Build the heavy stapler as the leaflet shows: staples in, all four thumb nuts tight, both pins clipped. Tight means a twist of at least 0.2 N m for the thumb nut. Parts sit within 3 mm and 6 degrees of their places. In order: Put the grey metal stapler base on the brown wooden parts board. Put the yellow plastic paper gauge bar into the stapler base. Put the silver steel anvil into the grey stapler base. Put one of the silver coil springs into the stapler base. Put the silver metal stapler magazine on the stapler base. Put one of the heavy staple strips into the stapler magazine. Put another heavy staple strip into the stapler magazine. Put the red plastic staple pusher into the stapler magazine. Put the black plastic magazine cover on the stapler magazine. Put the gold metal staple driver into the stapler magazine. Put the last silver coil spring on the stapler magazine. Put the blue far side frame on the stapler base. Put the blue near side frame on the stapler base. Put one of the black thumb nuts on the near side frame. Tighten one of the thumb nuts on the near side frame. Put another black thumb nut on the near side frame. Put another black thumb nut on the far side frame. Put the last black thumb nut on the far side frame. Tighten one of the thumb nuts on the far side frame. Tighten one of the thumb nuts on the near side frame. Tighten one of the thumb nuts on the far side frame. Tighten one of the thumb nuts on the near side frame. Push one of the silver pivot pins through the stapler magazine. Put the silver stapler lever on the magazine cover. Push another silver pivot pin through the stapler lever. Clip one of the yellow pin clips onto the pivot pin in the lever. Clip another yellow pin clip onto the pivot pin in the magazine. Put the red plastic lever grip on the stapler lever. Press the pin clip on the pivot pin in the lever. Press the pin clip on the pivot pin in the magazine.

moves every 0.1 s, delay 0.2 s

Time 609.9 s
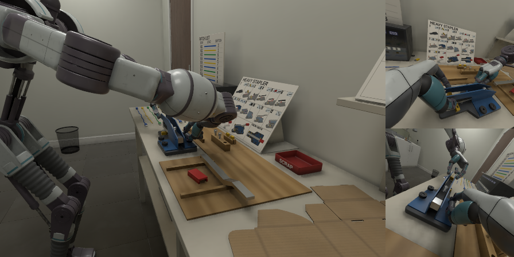C517 R505589489483597516466479591000t544596617i543633651m507550580e445504395 L470568537521571433405500470017t521468653i523416654m509445593e393516673

R497501508
R498500508i498507497
R499499508
R500499508i497505498
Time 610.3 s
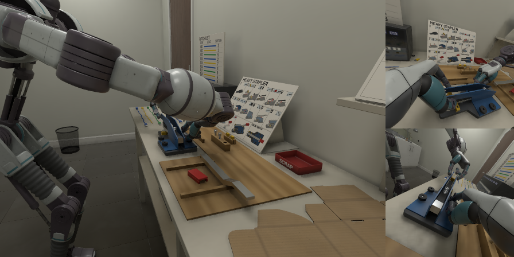C517 R503590491483597516465479591000t544596617i544636650m507550580e445503395 L470568537521571433405500470017t521468653i523416654m509445593e393516673

R501500508i496503499
R503500508i495501499
R504500507
R504500506i497498501
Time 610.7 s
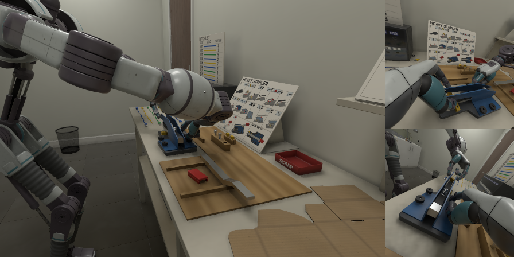C517 R502589494483597516465479591000t544596617i543641648m507550580e446503396 L470568537521571433405500470017t521468653i523416654m509445593e393516673

R505500505i499498501
R506500504i499497501
R507500503i500495502
R507500502i500495502
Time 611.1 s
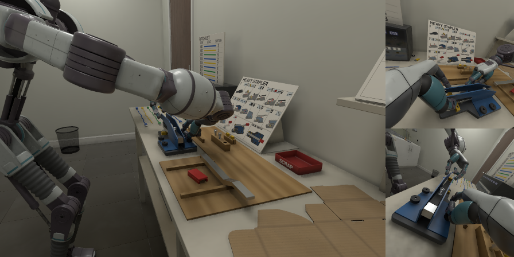C517 R504589497483597516465479591000t544596617i539641647m507550580e448504398 L470568537521571433405500470017t521468653i523416654m509445593e393516673

R508500501i500495502
R507501499i500495502
R507501497e503497503
R506501494i501496502
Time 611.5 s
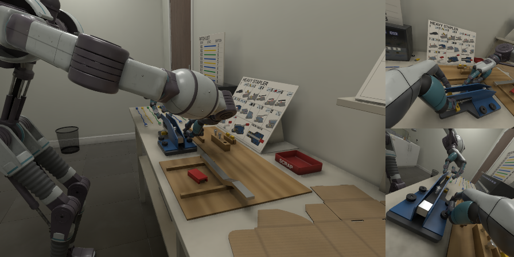C517 R507589498483597516466479591000t544596617i539638649m507550580e449504401 L470568537521571433405500470017t521468653i523416654m509445593e393516673

R506500494i501496502
R504500493
R503500493i502496501
R502500492
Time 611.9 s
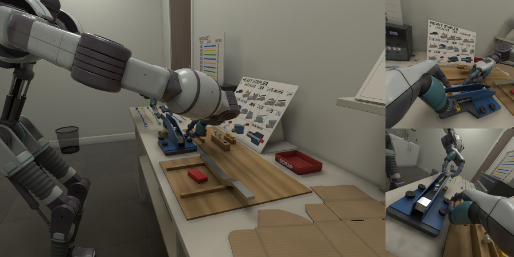C517 R509589497483597516466479592000t544596617i539637650m507550580e450504402 L470568537521571433405500470017t521468653i523416654m509445593e393516673

R502500492i502496501
R501500492
R500501492i503497501
R498501491
